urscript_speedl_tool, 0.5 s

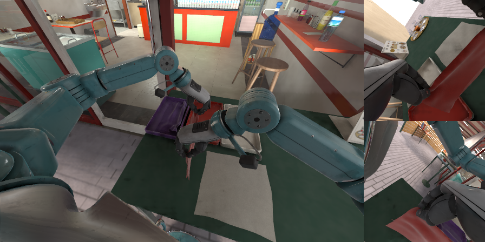R 19 351 205, -9 100 2, -97 -9 24, 0, tips 18 44 122, 22 58 125, 5 54 125. L 59 351 388, 3 99 16, -97 0 22, 0, tips 13 -45 121, 17 -57 125, 4 -54 122. Base. Head 28 46. Camera 535, 0 72 69, 100 0 0

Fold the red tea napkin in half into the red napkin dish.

speedl(in_tool([-0.118, 0.016, -0.008, -0.21, -0.03, 0.12]), a=5) # right
rq_move(255) # right
set_thumb([0.000, 0.000, 0.000]) # right
set_index([0.001, -0.004, 0.001]) # right
set_middle([0.000, -0.002, 0.001]) # right
speedl(in_tool([-0.116, 0.009, 0.013, 0.03, -0.40, 0.04]), a=5) # left
rq_move(255) # left
set_thumb([0.000, 0.000, 0.000]) # left
set_index([0.000, 0.000, 0.000]) # left
set_middle([0.000, 0.000, 0.000]) # left
set_base([0.000, 0.000, 0.000])
set_head([0.00, 0.00])
